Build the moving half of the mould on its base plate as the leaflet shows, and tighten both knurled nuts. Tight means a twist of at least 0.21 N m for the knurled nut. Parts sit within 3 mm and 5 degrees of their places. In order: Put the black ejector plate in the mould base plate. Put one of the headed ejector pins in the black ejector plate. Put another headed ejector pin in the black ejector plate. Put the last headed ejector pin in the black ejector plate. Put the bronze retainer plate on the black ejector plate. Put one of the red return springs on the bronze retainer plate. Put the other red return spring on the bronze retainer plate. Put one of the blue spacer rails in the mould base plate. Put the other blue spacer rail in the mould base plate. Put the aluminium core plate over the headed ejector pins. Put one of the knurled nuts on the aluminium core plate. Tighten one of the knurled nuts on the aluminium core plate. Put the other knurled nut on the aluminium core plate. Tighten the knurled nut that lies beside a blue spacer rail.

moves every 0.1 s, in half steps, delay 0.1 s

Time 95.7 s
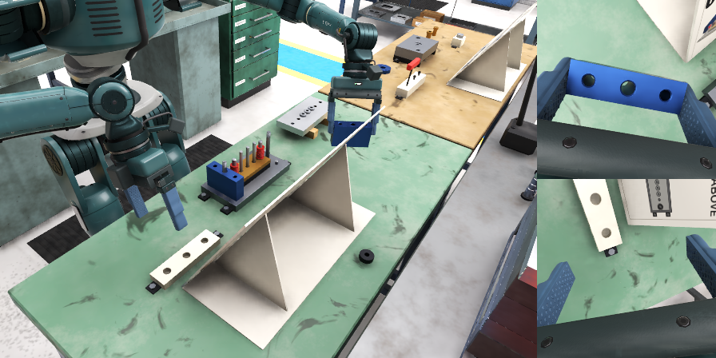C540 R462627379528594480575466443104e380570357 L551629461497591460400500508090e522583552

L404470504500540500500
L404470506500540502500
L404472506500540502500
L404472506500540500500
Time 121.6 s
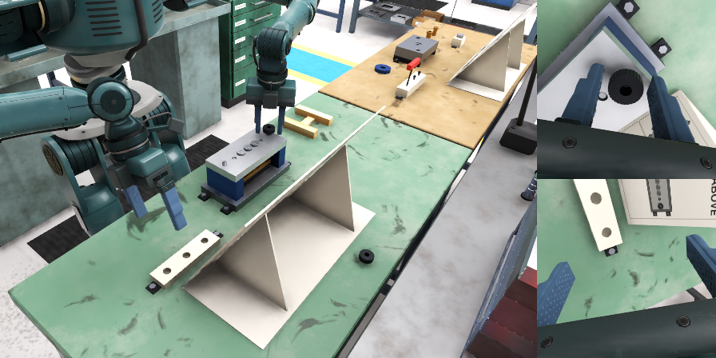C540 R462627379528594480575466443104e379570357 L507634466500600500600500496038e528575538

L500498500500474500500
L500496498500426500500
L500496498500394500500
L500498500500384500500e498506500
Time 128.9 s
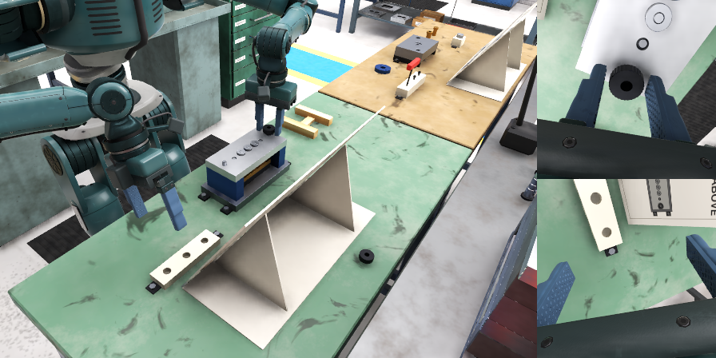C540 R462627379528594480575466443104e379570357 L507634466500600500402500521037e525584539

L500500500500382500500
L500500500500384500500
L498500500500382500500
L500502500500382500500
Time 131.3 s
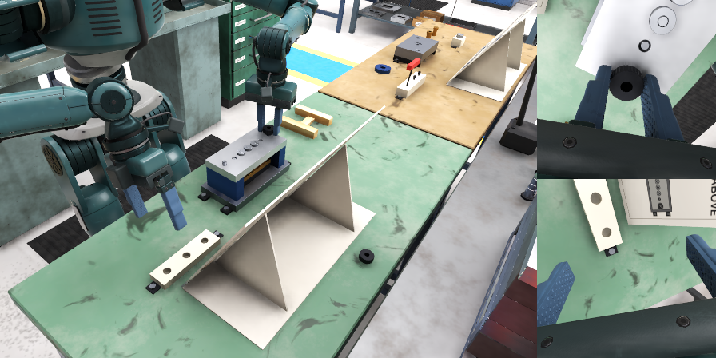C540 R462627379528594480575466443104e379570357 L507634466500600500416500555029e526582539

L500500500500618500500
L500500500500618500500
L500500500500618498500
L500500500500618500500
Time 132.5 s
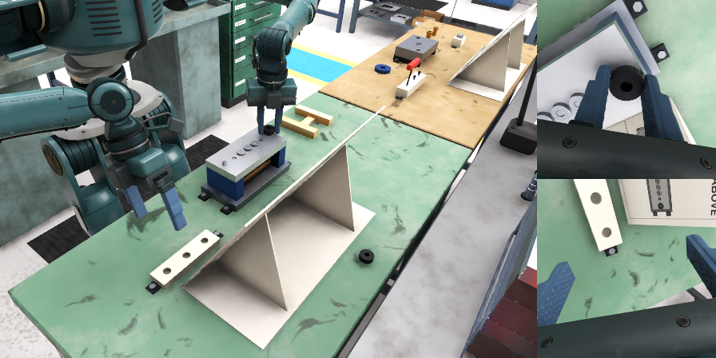C540 R462627379528594480575466443104e379570357 L507634466500600500600500501029e528574538

L500500500500512500500
hold
hold
L500500500500500500514
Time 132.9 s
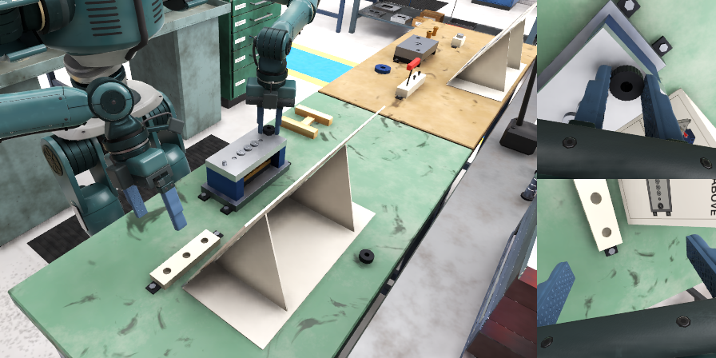C540 R462627379528594480575466443104e379570357 L507634466500600500600500495029e528574538

L500500500500500500509
hold
hold
L500500500500474500500
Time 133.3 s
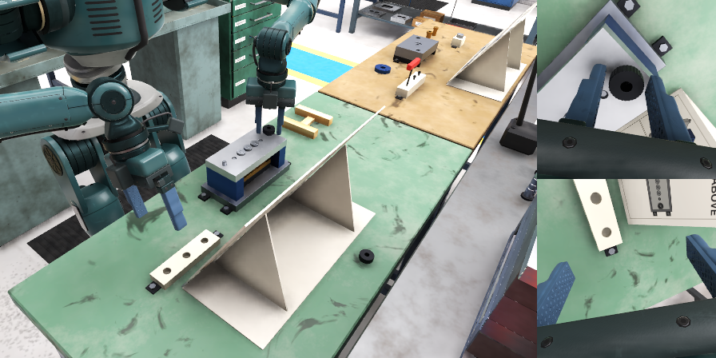C540 R462627379528594480575466443104e379570357 L507634466500600500600500495038e528574538

L500500500500428500500
L500500500500396500500
L500500500500384500500
L500500502500382500500
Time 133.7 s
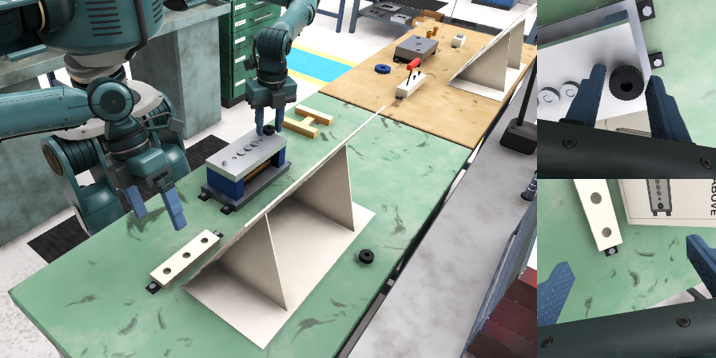C540 R462627379528594480575466443104e379570357 L507634466500600500581500558038e528576538

L500500500500382500500
L500500500500384500500
L500500500500384500500
L500500500500382500500e498506502
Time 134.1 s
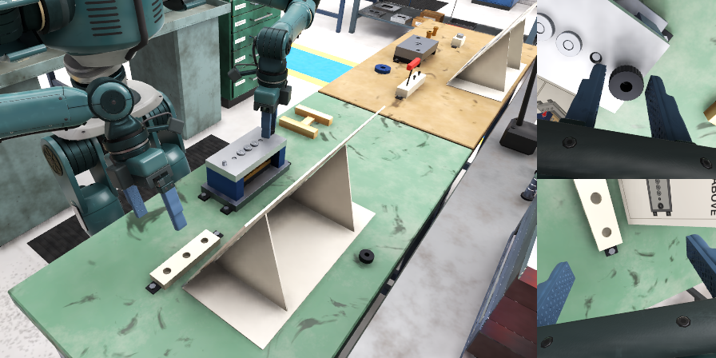C540 R462627379528594480575466443104e379570357 L507634466500600500508500600038e527579538

L500500500500382500500
L500500500500384500500
L500500500500384500500
L500500500500382500500
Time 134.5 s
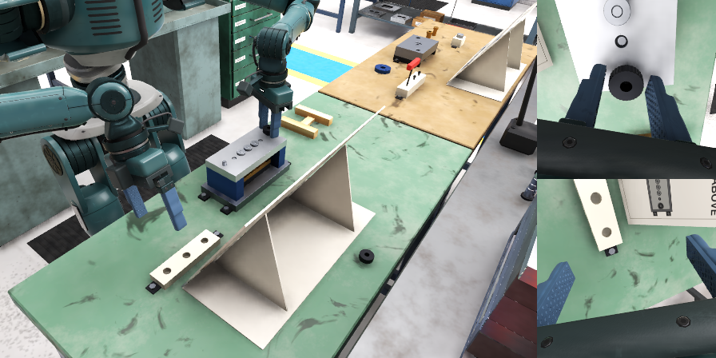C540 R462627379528594480575466443104e379570357 L507634466500600500429500570038e526581539

L500500500500384500500
L500500500500384500500
L500500500500384500500
L500500500500382500500
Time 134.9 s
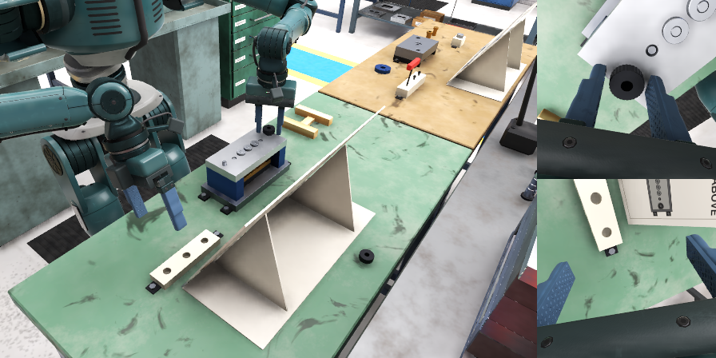C540 R462627379528594480575466443104e379570357 L507634466500600500400500491038e525585539

L500500500500382498500
L500502500500384500500
L500500500500384500500
L500500500500384500500
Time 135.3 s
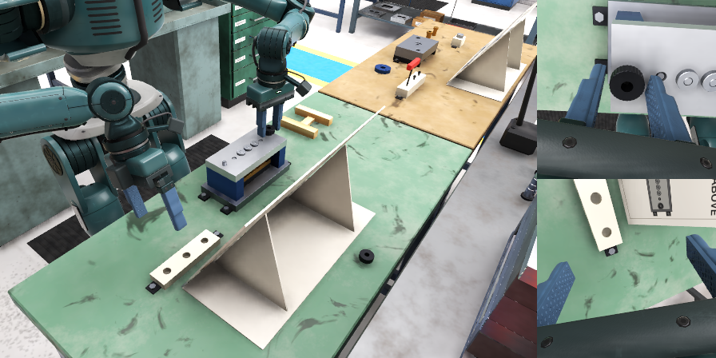C540 R462627379528594480575466443104e379570357 L507634466500600500443500418038e523589539

L498500500500384500500e496514499
L500500500500410500478
L500500500500456500500
hold
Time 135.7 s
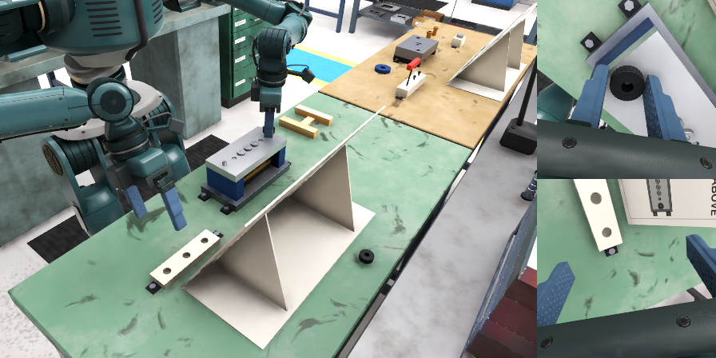C540 R462627379528594480575466443104e379570357 L507634466500600500502500400029e523591539

hold
L500502502502526500500
L500502502502572500500
L500502502500606500500
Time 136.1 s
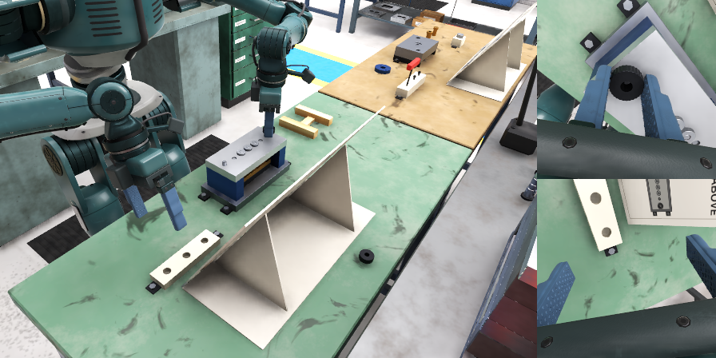C540 R462627379528594480575466443104e379570357 L507634466500600500479500402029e523590539

L500502502500616500500
L500500502500616500500
L500500502500616500500
L500500502500618500500
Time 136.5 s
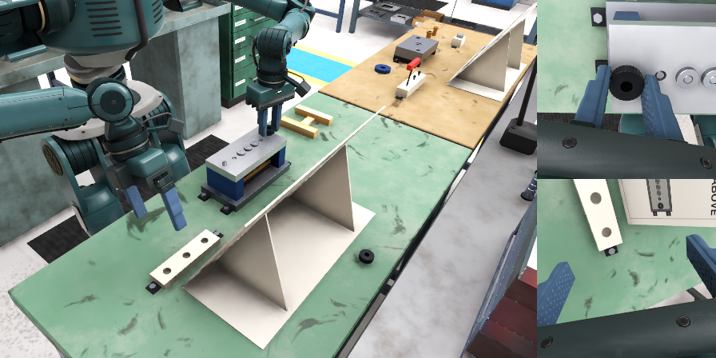C540 R462627379528594480575466443104e379570357 L507634466500600500412500453029e525586539

L500500502500618500500
L500500502500616500500
L500500502500616500500
L500500500500618500500
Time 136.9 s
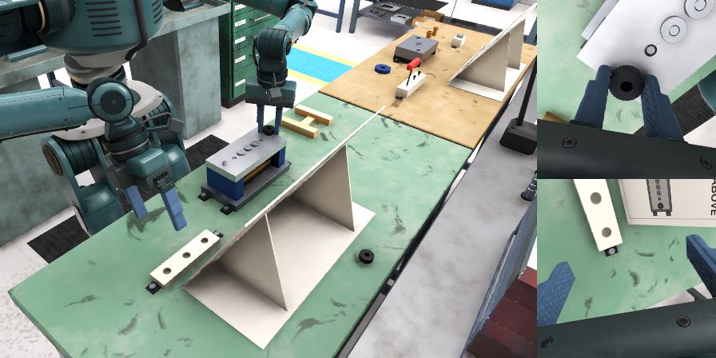C540 R462627379528594480575466443104e379570357 L507634466500600500407500536029e526583539

L500500500500618500500e506480499
L500500500500616500500
L500500502500616500500
L500500502500618500500
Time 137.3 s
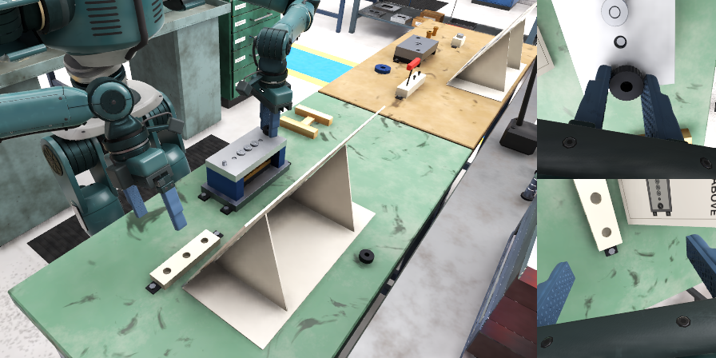C540 R462627379528594480575466443104e379570357 L507634466500600500468500595029e527580538

L500500500500618500500
L500500500500618500500
L500500500500616500500
L500500500500618500500
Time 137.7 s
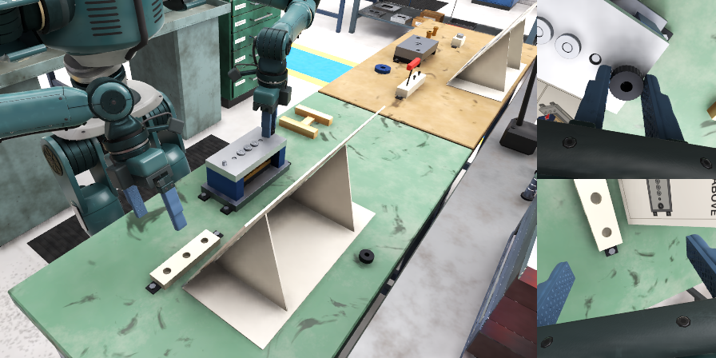C540 R462627379528594480575466443104e379570357 L507634466500600500552500585029e528577538

L500500500500618500500
L500500500500618500500
L500500500500616500500e504482499
L500500500500590500500
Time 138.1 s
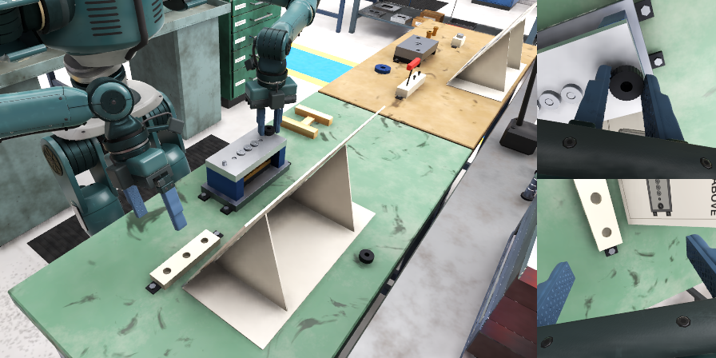C540 R462627379528594480575466443104e379570357 L507634466500600500599500515029e528574538

L500500500500546500500
hold
hold
L500500500500500500514
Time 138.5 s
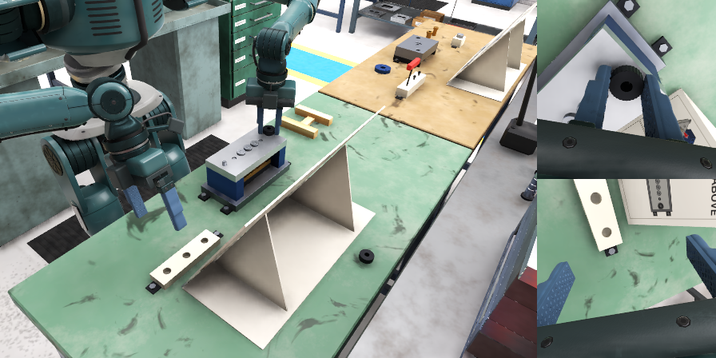C540 R462627379528594480575466443104e379570357 L507634466500600500600500495029e528574538

L500500500500500500509
hold
hold
L500500500500492500500
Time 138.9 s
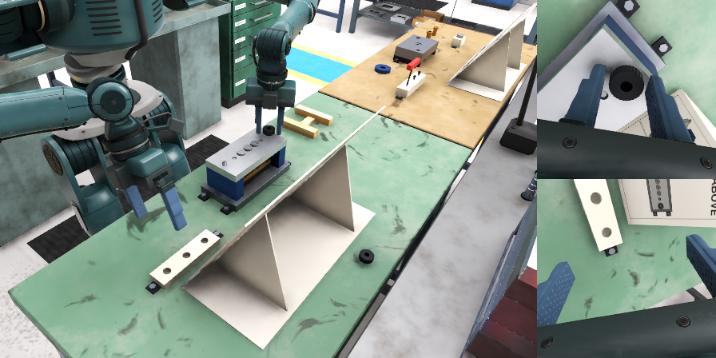C540 R462627379528594480575466443104e379570357 L507634466500600500600500495038e528574538

L500500500500452500500
L500500500500408500500
L500500500498388500500
L500500500498384500500
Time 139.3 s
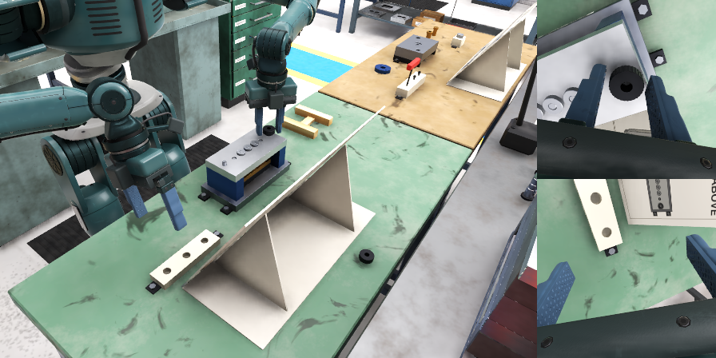C540 R462627379528594480575466443104e379570357 L507634466500600500587500549038e528576538

L500500502500384500500
L500500500500384500500
L500500498500384500500
L500500500500384502500
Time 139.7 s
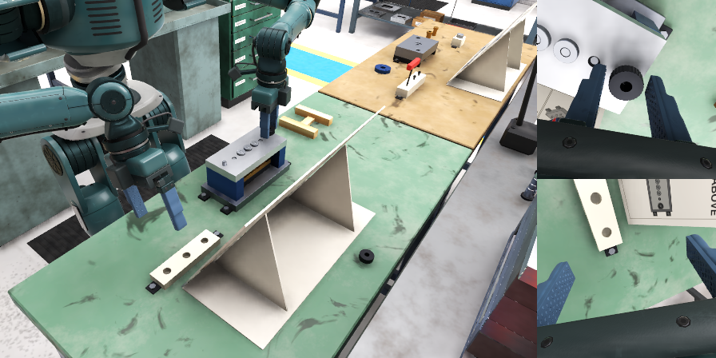C540 R462627379528594480575466443104e379570357 L507634466500600500519500598038e527579538

L500500500500384500500e499506504
L500502502500384500500
L500500500500386500500
L500500500500384500500
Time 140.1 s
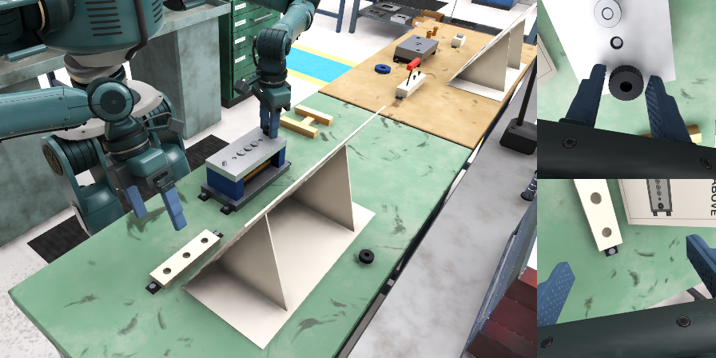C540 R462627379528594480575466443104e379570357 L507634466500600500438500579038e527581539

L500500500500384500500
L500500500500384500500
L500500500500384500500
L500500500500384500500
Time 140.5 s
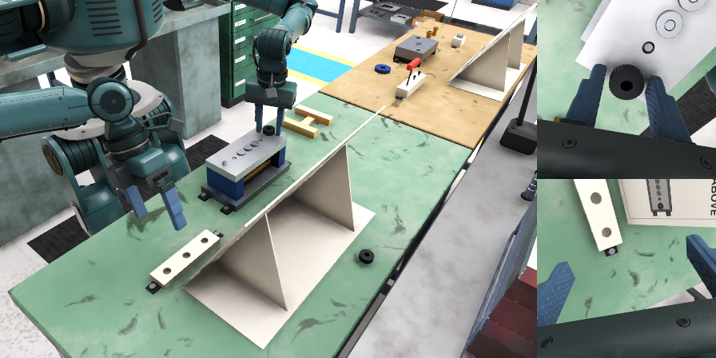C540 R462627379528594480575466443104e379570357 L507634466500600500400500504038e525584539

L500500500500384500500
L500500500500384500500
L500502500500386500500
L500500500500384498500
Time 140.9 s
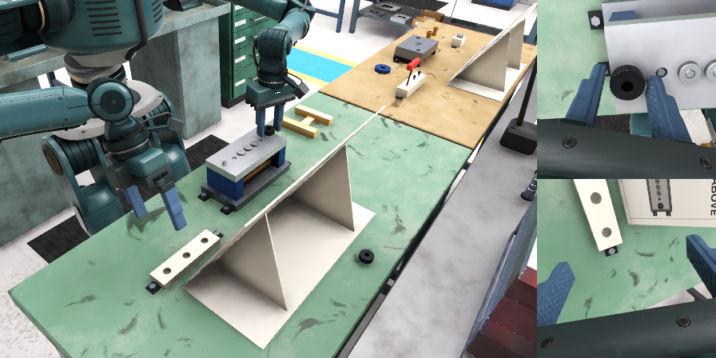C540 R462627379528594480575466443104e379570357 L507635466499600500432500427038e524588539

L500500500500384498500
L498500500500392500478
L500500500500432500500
L500500500500476500500
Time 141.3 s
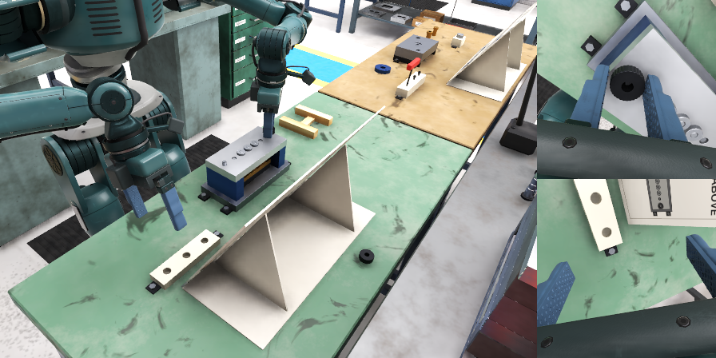C540 R462627379528594480575466443104e379570357 L507634465500600500497500400029e522592539

hold
L502500502500508500500
L502500502500548500500
L502500502502592500500e510478501
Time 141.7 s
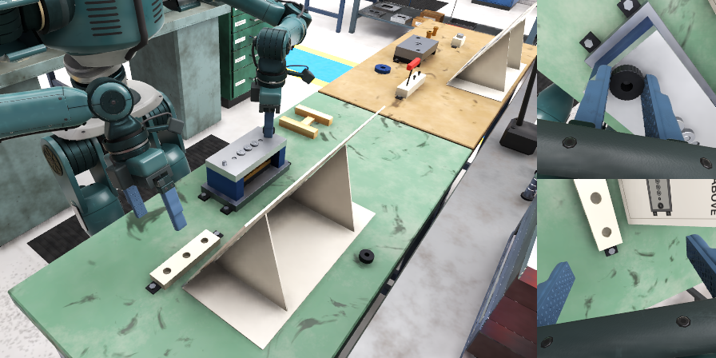C540 R462627379528594480575466443104e379570357 L507634466500600500485500401029e523591539

L502500502500614500500
L502500500500616500500
L502500500500616498500
L502500500500618500500
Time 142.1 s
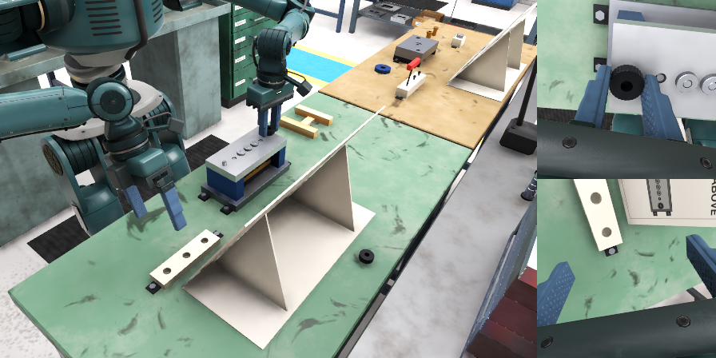C540 R462627379528594480575466443104e379570357 L507634466500600500416500446029e524587539

L500500500500616500500
L500500500500616498500
L500500500500616500500
L500500500500616500500
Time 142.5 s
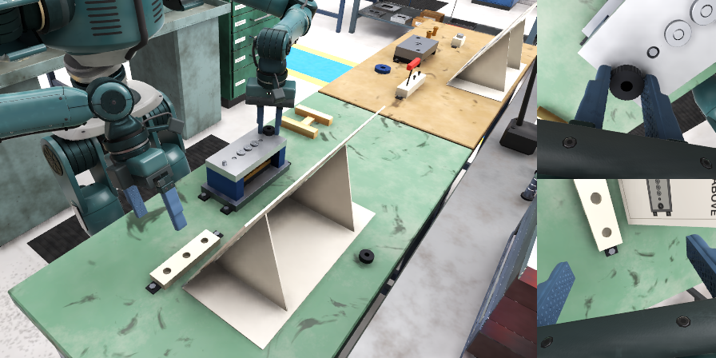C540 R462627379528594480575466443104e380570357 L507635466500600500404500529029e526583539

L500500500500616500500
L500500500500616500500
L500500500500616500500
L500500500500616500500
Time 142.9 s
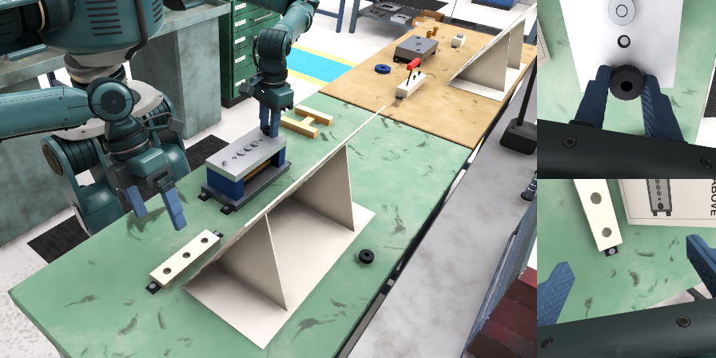C540 R462627379528594480575466443104e379570357 L507635466500600500460500592029e527581539

L500500500500616500500e506480499
L500500500500616500500
L500500500500618500500
L500500502500618500500
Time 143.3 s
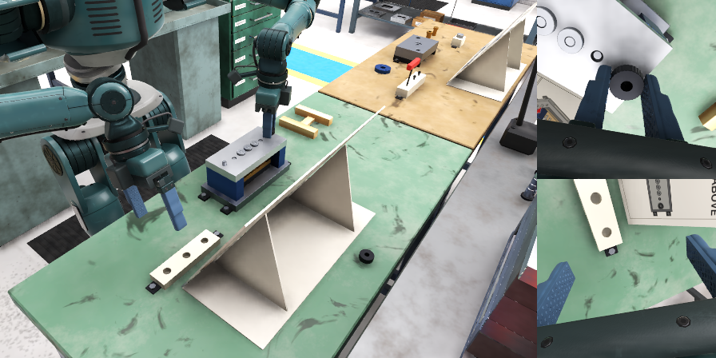C540 R462627379528594480575466443104e379570357 L507635466500600500544500590029e528577538

L500500502500616500500
L500500502500614500500
L500500502500616500500
L500500502500608500500
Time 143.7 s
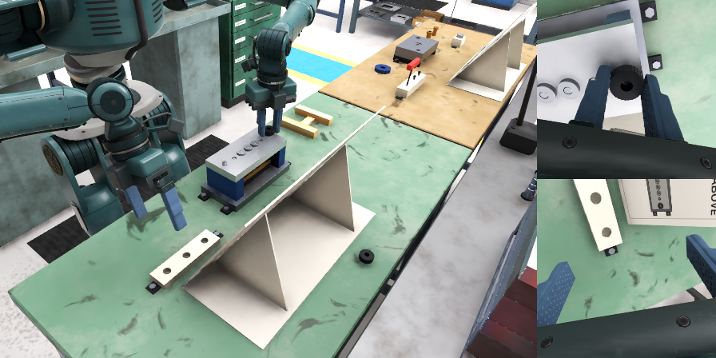C540 R462627379528594480575466443104e379570357 L507635466500600500597500525029e528575538

L500500502500568500500
L500500502500526500500
hold
hold
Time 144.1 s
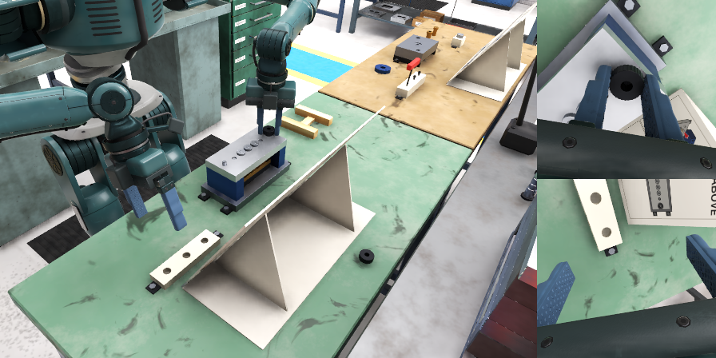C540 R462627379528594480575466443104e379570357 L507635466500600500600500495029e528574538

L500500502500500500515
L500500502500500500509
hold
hold
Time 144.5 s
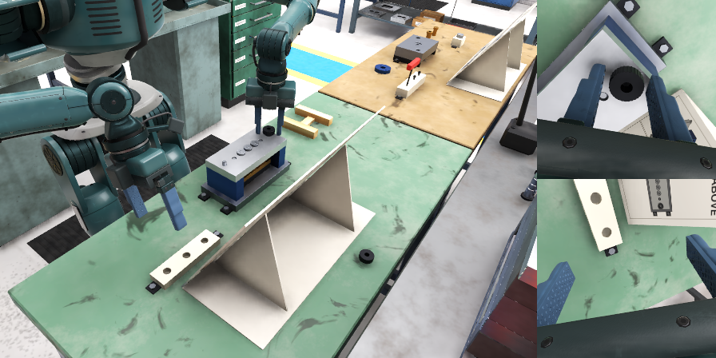C540 R462627379528594480575466443104e379570357 L507635466500600500600500495038e528574538

L500500498500490500500
L500500500500452500500
L500500500500410500500
L500500500500390500500
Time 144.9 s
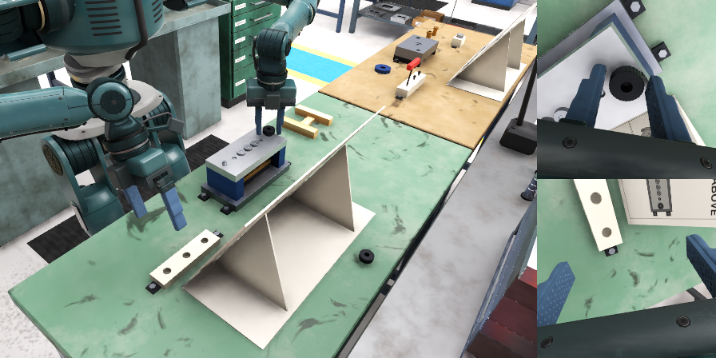C540 R462627379528594480575466443104e379570357 L507635466500600500596500529038e528575538

L500500500500386500500e498506498
L500500500500386500500
L500500500500384500500
L500500500500384500500
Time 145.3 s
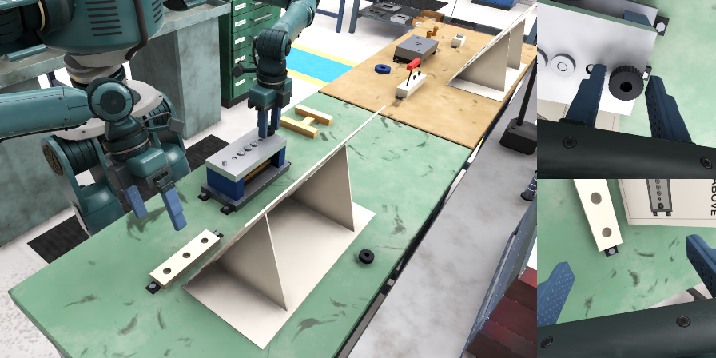C540 R462627379528594480575466443104e379570357 L507635466500600500542500591038e528577538

L500500500500386500500
L500500500500386500500
L500500500498386500500
L500500500498386500500
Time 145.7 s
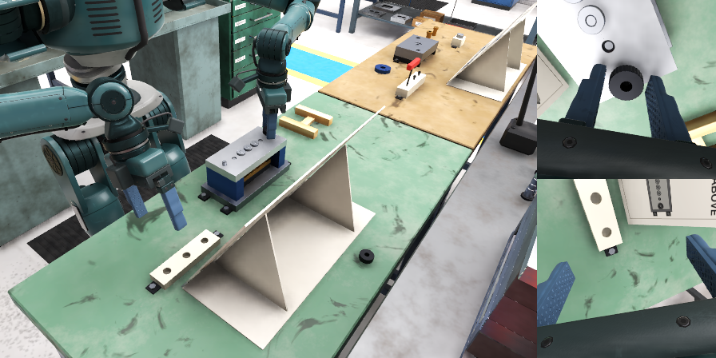C540 R462627379528594480575466443104e379570357 L507635466500600500459500591038e527580539

L500500500500384500500
L500500500500386500500
L500500500500386500500e498508502
L500500500500386500500
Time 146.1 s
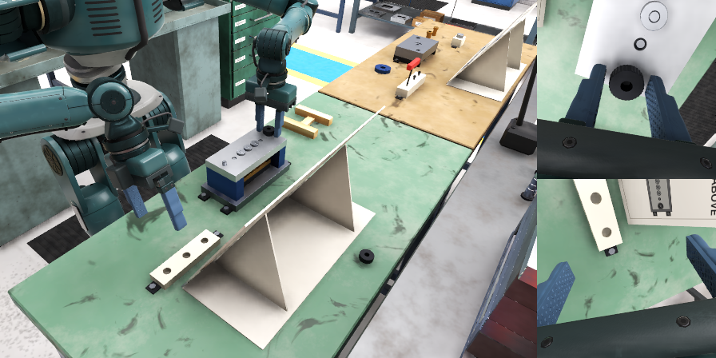C540 R462627379528594480575466443104e379570357 L507635466500600500404500529038e526583539

L500500500500386500500
L500502500500386500500
L500502500500386500500
L500500500500386500500
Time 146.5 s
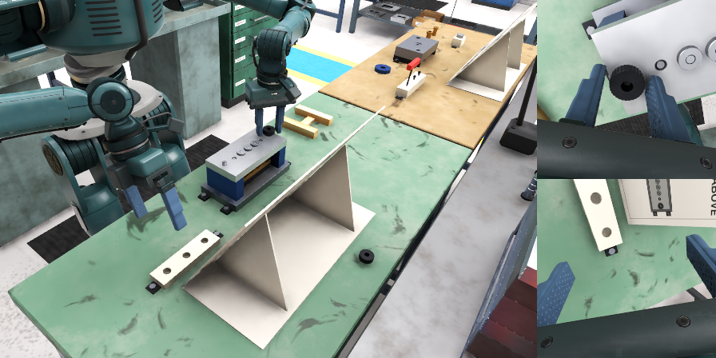C540 R462627379528594480575466443104e379570357 L507635466500600500415500447038e525587539

L500500500500384500500
L500500502500384500500
L500500500500394500478
L500500500500434500500
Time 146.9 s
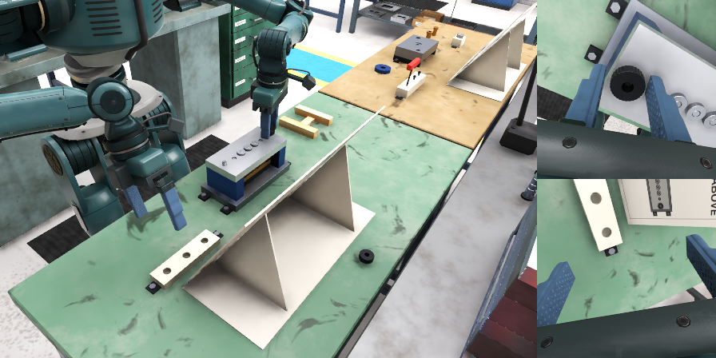C540 R462627379528594480575466443104e379570357 L507635466500600500482500402032e523591539

L500500500500476500500
hold
L500500502500508500500
L500500502500548500500
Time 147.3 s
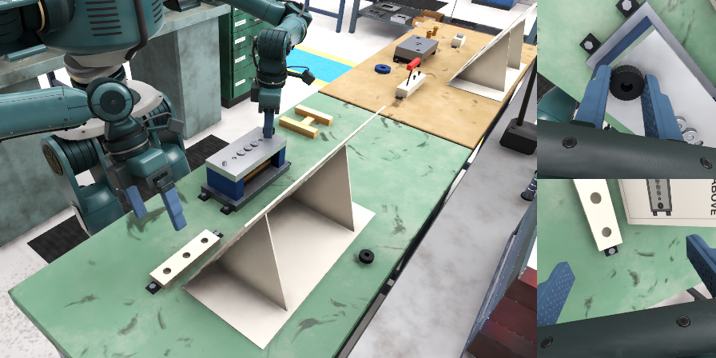C540 R462627379528594480575466443104e379570357 L507635466500600500491500400028e523591539

L500500502500590498500
L500500502500612498500
L500500502500616500500
L500500502502618500500
